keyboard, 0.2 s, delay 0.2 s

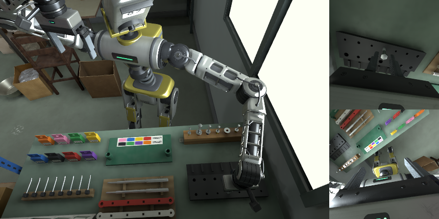R -298 337 485, 0 100 0, -94 0 33, 110. L 219 788 174, 0 100 0, -100 0 -5, 31. Base. Camera 881, -5 81 59, 100 6 0

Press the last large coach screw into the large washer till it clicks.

L> s1 x31
